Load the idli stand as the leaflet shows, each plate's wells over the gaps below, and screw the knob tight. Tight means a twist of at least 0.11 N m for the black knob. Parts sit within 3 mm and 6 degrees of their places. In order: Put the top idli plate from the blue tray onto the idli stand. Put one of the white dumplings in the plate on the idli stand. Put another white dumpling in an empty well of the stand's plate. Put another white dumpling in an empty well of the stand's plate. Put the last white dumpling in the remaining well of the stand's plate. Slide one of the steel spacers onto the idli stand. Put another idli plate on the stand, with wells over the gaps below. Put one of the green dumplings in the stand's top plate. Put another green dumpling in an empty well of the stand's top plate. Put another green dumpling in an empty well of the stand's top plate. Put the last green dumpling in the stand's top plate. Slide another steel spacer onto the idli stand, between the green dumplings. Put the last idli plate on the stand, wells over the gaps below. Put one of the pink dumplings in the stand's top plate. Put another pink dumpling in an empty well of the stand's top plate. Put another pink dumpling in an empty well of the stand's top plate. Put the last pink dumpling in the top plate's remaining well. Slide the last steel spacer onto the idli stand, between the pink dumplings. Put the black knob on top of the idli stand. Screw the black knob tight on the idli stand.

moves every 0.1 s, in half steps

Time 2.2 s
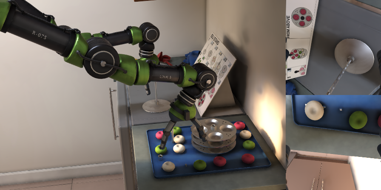C525 R520681538500600500595500530126t500425646i512574647m488574647e459595519 L506674650546588514416548473126t500575645i512426647m488426647e413611619

R494496498 L496498499
hold
hold
L498498499
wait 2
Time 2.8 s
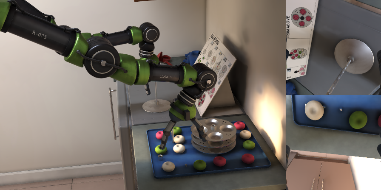C525 R520681538500600500595500530126t500425646i512574647m488574647e460594519 L506674650546588514416548473126t500575645i512426647m488426647e413611619

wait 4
R494498500503498499500 L492498499501502498500
R496500500503496497500t500501500 L488496498501504498500
R497502501508492495500t500505502i500496501m500496501 L484498498500506496500
R502502501512486492500t500503500i500497500m500497500 L482496497500506496500
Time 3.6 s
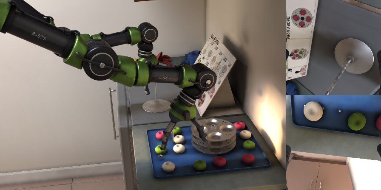C525 R521681539501600502595498532126t500427646i512572647m488572647e459596518 L505674649547587513416549475126t500575645i512426647m488426647e411612619

R504506501517480489500t500509503i500493502m500493502 L477498498500510496500
R507508505520476486500t500501499i500499499m500499499 L471496497500512494500
R509510505524472483500t500504501i500496501m500496501 L463498496501516492500
R510510506526470482500t500513503i500489503m500489503 L458496497500518489500
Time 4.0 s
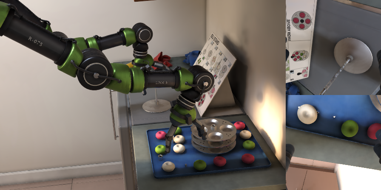C525 R522683540507599514589487544119t500432647i512568648m488568648e454602516 L501673649551586510417552481126t500575645i512426647m488426647e406616618

R511510504527468480500t500500499i500501500m500501500 L452496496500520489500
R509510504527466480500t500508501i500494501m500494501 L448494497501522487500
R509510504524466482500t500493496i500504497m500504497 L442494495501524487500
R507508505522468481500t500499498i500501498m500501498 L440494494501526486500
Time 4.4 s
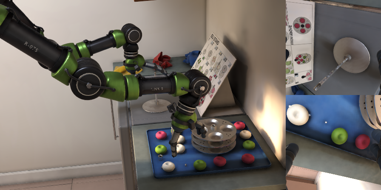C525 R525684541513595529578472556110t500437647i512564648m488564648e450608512 L493672648557582504419557491126t500575645i512426647m488426647e396623617

R505504504517472483500i500501498m500501498 L440496494499526485500
R504502501515476484500t500505501i500497501m500497501 L440496494499526485500
R500500500511480487500t500501500i500498500m500498500 L440498494499526485500
R501498498511482489500t500507501i500495501m500495501 L438498495501526486500
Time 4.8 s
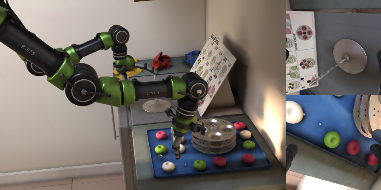C525 R526685541516591539568461563108t500438647i512563648m488563648e446612510 L485672647564577495423564502126t500575645i512426647m488426647e385628614

R497498497508484490500t500499499i500500499m500500499 L438498495501526486500
R499496497508484490500t500505500i500497500m500497500 L439496498501526486500
R497496497509480488500t500516501i500488501m500488501 L439496496499528485500
R495496496510476487500t500500499i500500499m500500499 L441494496499528485500
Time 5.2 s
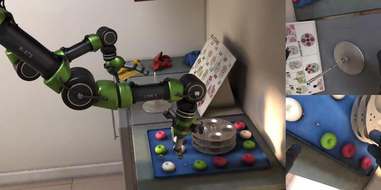C525 R526685541516588545559455567092t500447647i512556648m488556648e444614509 L476672646568572486429570513126t500575645i512426647m488426647e375632612

R493496495511470483500t500507500i500494500m500494500 L441496496499528485500
R492494493512466481500t500494499i500502499m500502499 L442496495501526486500
R489494489511462478500t500502500i500499500m500499500 L440496494501526486500
R487492489509462478500t500498499i500499499m500499499 L440494494501526486500
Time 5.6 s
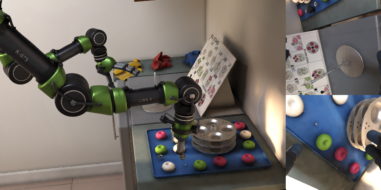C525 R525684540516583553541446573093t500446646i512556647m488556647e439618506 L467671646571566476438575523126t500575645i512426647m488426647e367634609

R484492487509460476500t500506500i500496500m500496500 L438496493499526485500
R482488485508460475500t500500499i500499499m500499499 L438496493499526485500
R479488481505460476500t500504500i500497500m500497500 L440496494499526485500
R480488479503460475500t500513499i500489500m500489500 L440496494501526486500
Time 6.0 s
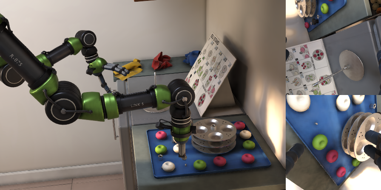C525 R522682538514579559517439578087t500448646i512553647m488553647e433622504 L458670644572561465448579531126t500575645i512426647m488426647e359635606

R478488479501460475500t500502500i500498500m500498500 L440496494501526486500
R478486479499460474500t500511499i500491500m500491500 L442496495501528486500
R475484477497460475500t500495500i500501500m500501500 L442496495501528487500
R473484475497460475500t500499500 L442496495499528487500
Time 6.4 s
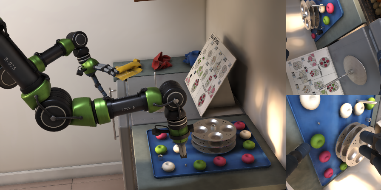C525 R519680535512578562491439579074t500455646i512546647m488546647e426626501 L449670643570555455459583538126t500575645i512426647m488426647e355635602

R472482474494462476500t500496500i500501500m500501500 L442496495499526485500
R470482471492462476500t500501500 L442496495499526485500
R469482471490462475500t500507500i500495500m500495500 L440496494501526486500
R469482469490462475500t500503500i500497500m500497500 L440496494501526486500
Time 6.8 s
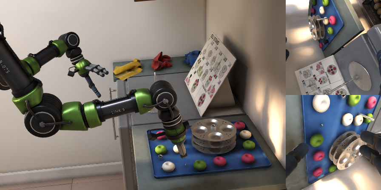C525 R514678531509579561467445577072t500456646i512545647m488545647e419629499 L440669642567550445472586543126t500575645i512426647m488426647e352635599

R469482469489464474500i500499500m500499500 L440496494501526486500
R468482466488464476500t500510499i500492500m500492500 L442498495499528485500
R468480466485466477500t500502500i500497500m500497500 L442496495499528485500
R470478462483466476500t500506500i500495500m500495500 L442496495499528485500
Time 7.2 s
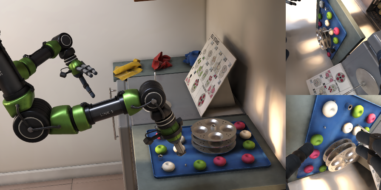C525 R510675525508582557446456572062t500462645i512540647m488540647e411632498 L431668641562545436485587546126t500575645i512426647m488426647e350635597

R470476462482468476500t500498500i500498500m500498500 L443496493501526486500
R470474461479468477500t500501500i500496500m500496500 L443496493501526487500
R468474460479470477500t500506499i500496499m500496499 L443496493501526487500
R468474460478470479500t500503500i500497500m500497500 L445496493499526487500
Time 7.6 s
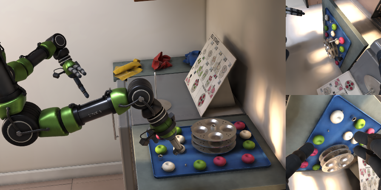C525 R505671519510587549430471565056t500464645i512537646m488537646e404633496 L422668640556541428498588548126t500575645i512426647m488426647e350635596

R470474461479470477500t500506499i500495499m500495499 L448496495499524487500
R472472461476470478500t500512498i500489499m500489499 L451496494501522487500
R474474462478472479500t500502500i500499500m500499500 L458496497500520489500
R476474463479474481500t500506500i500495500m500495500 L463498496501518492500
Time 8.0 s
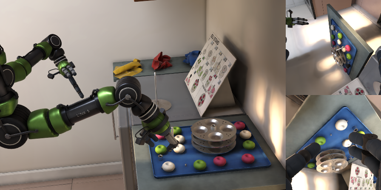C525 R501667513513591540418487555042t500472644i512531646m488531646e396635496 L415667639550537421510588547126t500575645i512426647m488426647e350635595

R478480468483478483500t500494502i500502501m500502501 L471498497500514494500
R482482474486482486500t500496501 L475498497500510494500
R486486480489486489500 L482498497500508496500
R491490486492490493500 L486498499500506496500
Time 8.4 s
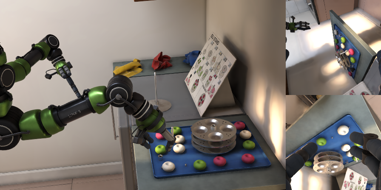C525 R499665509516593534412498547047t500467646i512532647m488532647e391635495 L411667639546535419515587547126t500575645i512426647m488426647e350635596

R495494492 L490498498
hold
L496498499500502500500
hold
hold
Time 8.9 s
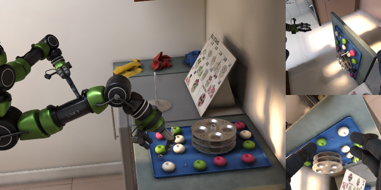C525 R499664508517593533411499546048t500467646i512532647m488532647e390635495 L410667639545535418517587546126t500575645i512426647m488426647e351635596

hold
hold
R496498499
L496498499
hold
R496498499
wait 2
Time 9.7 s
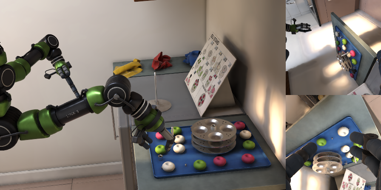C525 R498664508517593533411499546048t500467646i512532647m488532647e390635495 L410667638545535418517587546126t500575645i512426647m488426647e351635596

B503501501
B513505505
B526511511
B538517516
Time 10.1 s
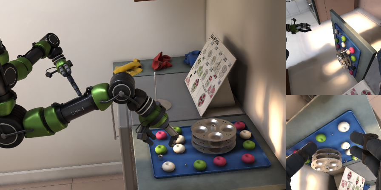C525 R503664515517592534410500544048t500467646i512532647m488532647e395635499 L412666643547535419516587547126t500575645i512426647m488426647e354635599

B547520520
B551522521
B550521521
B544519518
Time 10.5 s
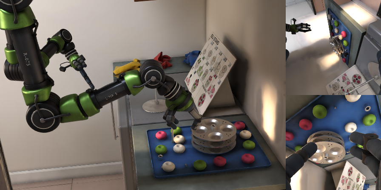C525 R524665541514593534408499539048t500467646i512532647m488532647e414635516 L425667664551535421513587547126t500575645i512426647m488426647e367635614

B534515515
B521509509
hold
B501500501
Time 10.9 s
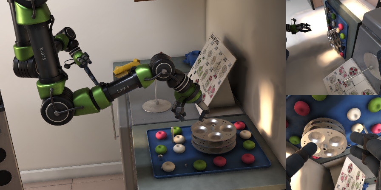C525 R529664550513593535407499537048t500467646i512532647m488532647e422635525 L428667670553535423512587547126t500575645i512426647m488426647e373635621

B501501501
B503501501
B504501501
B505502502
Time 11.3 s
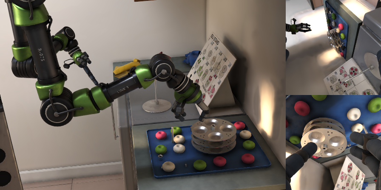C525 R530664550513593535407499536048t500467646i512532647m488532647e423635526 L428666670553535423512587548126t500575645i512426647m488426647e373635622

B506503502
B507503502
B507503503
B507503504
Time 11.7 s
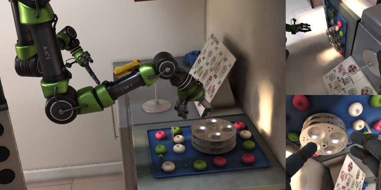C525 R532664554513593535407499536048t500467646i512532647m488532647e426635528 L429667673554535423511587548126t500575645i512426647m488426647e375635624

B508503504
B509504503
B510504504
B510504504
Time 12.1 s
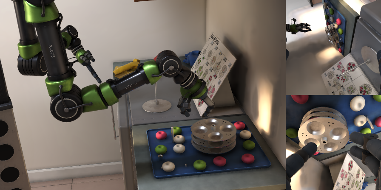C525 R535664559512593535406499535048t500467646i512532647m488532647e429635532 L431667677555535424511587548126t500575645i512426647m488426647e377635627

B510504504
B510504504
B510504505
B510504505
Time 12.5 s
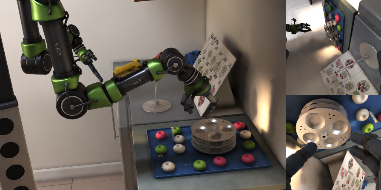C525 R538664564512593535406499533048t500467646i512532647m488532647e432635535 L433667681556535425510587548126t500575645i512426647m488426647e379635630

B510505504
B511504504
B510504504
B510504504
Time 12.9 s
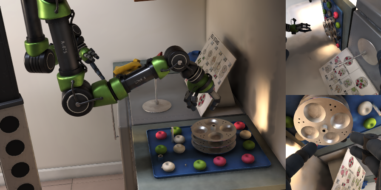C525 R541664569511593535405499532048t500467646i512532647m488532647e436635539 L435667685556535425510587548126t500575645i512426647m488426647e382635633

B509504503
B508503503
B507503503
B507503503
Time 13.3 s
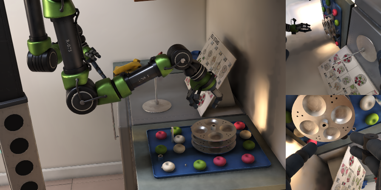C525 R544664573511593536405499532048t500467646i512532647m488532647e439635543 L436667688557535426509587548126t500575645i512426647m488426647e384635636

B506503503
B505502503
B504502502
B504501501
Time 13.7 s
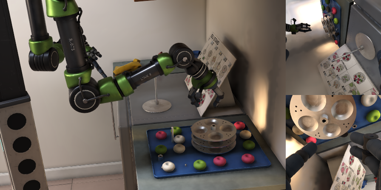C525 R545664576511593536405499531048t500467646i512532647m488532647e440635545 L437667690558535426509587548126t500575645i512426647m488426647e385635638

hold
B501500501
hold
B501501500
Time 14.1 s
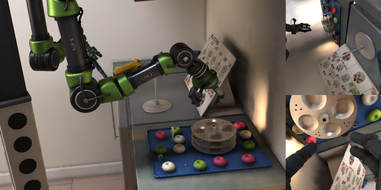C525 R546664576511593536405499531048t500467646i512532647m488532647e441635545 L437667690558535426509587548126t500575645i512426647m488426647e385635638

B502501500
B503501501
B503501502
B504502502
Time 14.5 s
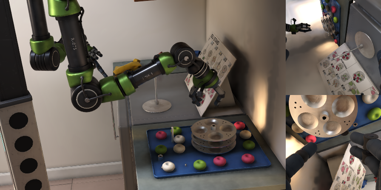C525 R547664578511593536405499530048t500467646i512532647m488532647e442635546 L438667691558535426509587548126t500575645i512426647m488426647e386635639

B504502502
B505502502
B505502502
B505502502
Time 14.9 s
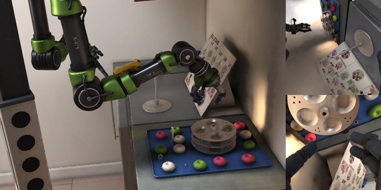C525 R548664580511593536405499530048t500467646i512532647m488532647e443635548 L438667693558535427508587548126t500575645i512426647m488426647e387635641

B504502502
B504502501
B504501501
B503501501
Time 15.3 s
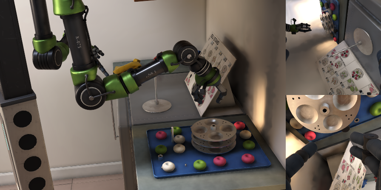C525 R549664582510593536404499530048t500467646i512532647m488532647e445635550 L439667695559535427508587548126t500575645i512426647m488426647e388635642

B498499499
B492498496
B489497495
hold
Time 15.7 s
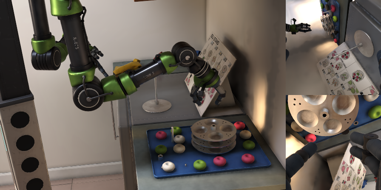C525 R547664579511593536405499530048t500467646i512532647m488532647e442635548 L438667692558535426509587548126t500575645i512426647m488426647e386635640

hold
hold
hold
hold
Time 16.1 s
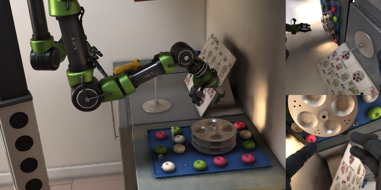C525 R547664579511593536405499530048t500467646i512532647m488532647e442635547 L438667692558535426509587548126t500575645i512426647m488426647e386635640

hold
hold
hold
hold
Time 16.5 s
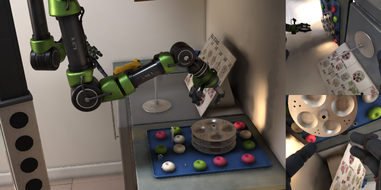C525 R546664578511593536405499530048t500467646i512532647m488532647e442635547 L437666692558535426509587548126t500575645i512426647m488426647e386635640

hold
hold
hold
hold
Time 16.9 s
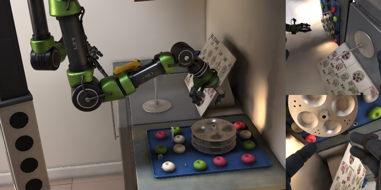C525 R547664579511593536405499530048t500467646i512532647m488532647e442635547 L438667692558535426509587548126t500575645i512426647m488426647e386635640

hold
hold
B499500499
B497499499
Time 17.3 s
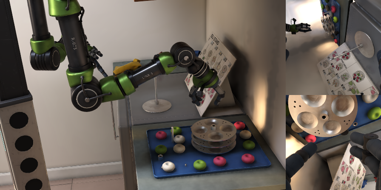C525 R546664578511593536405499531048t500467646i512532647m488532647e442635547 L438667692558535426509587548126t500575645i512426647m488426647e386635640

B495498498
B495498498
B501500500
R498508499e502508501 L498508499e500508500
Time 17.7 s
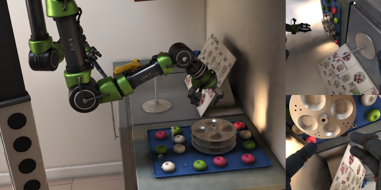C525 R545664576511593536405500531048t500467646i512532647m488532647e441635546 L437666690558535426509587549126t500575645i512426647m488426647e385635639

R502526504e502524501 L502526504e500524500
R502546504e500542500 L502546504e500542500
R498558499e498554499 L498558499e500554500
R496564495e498558499 L496564495e500558500
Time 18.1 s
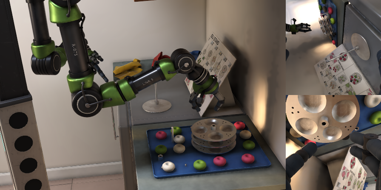C525 R546671578511593536405499531048t500467646i512532647m488532647e441640546 L438674691558535426509587548126t500575645i512426647m488426647e386640639

R496562495e500558500 L496562495e500558500
R498552496e502558501 L497552498e500558500
R500532500 L500532500
hold
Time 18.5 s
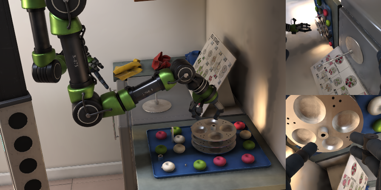C525 R546679577511593536405499531048t500467646i512532647m488532647e441649546 L437681691558535426509587548126t500575645i512426647m488426647e386649639

hold
hold
hold
R502504501499500502500t500502500i500498500m500498500
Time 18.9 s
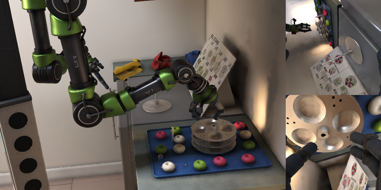C525 R546679577511593536405499531048t500467646i512532647m488532647e441650546 L437681691558535426509587548126t500575645i512426647m488426647e386650639

R509508505500498504500t500508499i500494499m500494499
R522516511499496509500t500502500i500498500m500498500
R532522517499494513500t500512497i500490498m500490498
R536530517498494515500t500502500i500497500m500497500 L498500499
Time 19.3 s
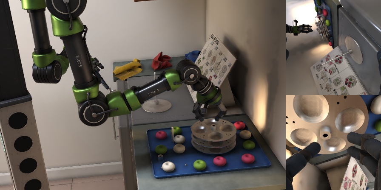C525 R549682579506593535404495529034t500475644i512526646m488526646e446649547 L437681691558535426509587548126t500575645i512426647m488426647e386650639

R535532516498494515500t500504500i500495500m500495500
R524530510498496511500i500500501m500500501
R515524506t500511497i500491498m500491498
R505516503t500504499i500497499m500497499
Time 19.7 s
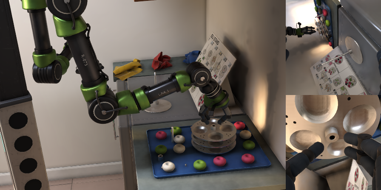C525 R553687581499594535404489527024t500480644i512521646m488521646e453648549 L438682691558535426509587548126t500575645i512426647m488426647e386650639

Rt500514496i500488497m500488497
Rt500495502i500502501m500502501
hold
Ri500506502m500506502
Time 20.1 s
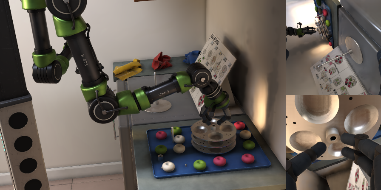C525 R554687581499594535404489527023t500479645i512520646m488520646e454648549 L437682691558535426509587548126t500575645i512426647m488426647e386650639

hold
hold
R497502498
R497506498500498500500
R497510501
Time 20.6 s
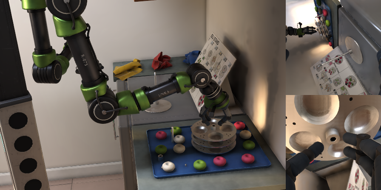C525 R554688581499594534404489526028t500477645i512522646m488522646e454648549 L437682691558535426509587548126t500575645i512426647m488426647e386650639

R499512502
R499514502
R500514500
R498516499
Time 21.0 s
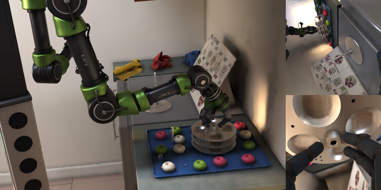C525 R554690582499594534404489526028t500477645i512522646m488522646e454648549 L437682691558535426509587548126t500575645i512426647m488426647e386650639

R498514499
R498512499499500502500
hold
hold
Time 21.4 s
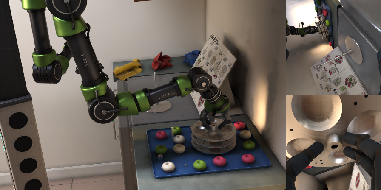C525 R554692582498594534404489526028t500477645i512522646m488522646e454648549 L437682691558535426509587548126t500575645i512426647m488426647e386650639

R498502499500500500500
hold
hold
R498498499
Rt500500501
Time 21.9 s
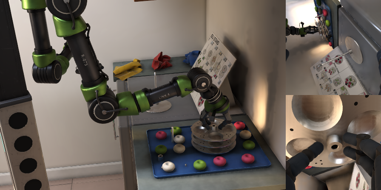C525 R554692582498594534404489526028t500477645i512522646m488522646e454648549 L437682691558535426509587548126t500575645i512426647m488426647e386650639

hold
hold
hold
hold
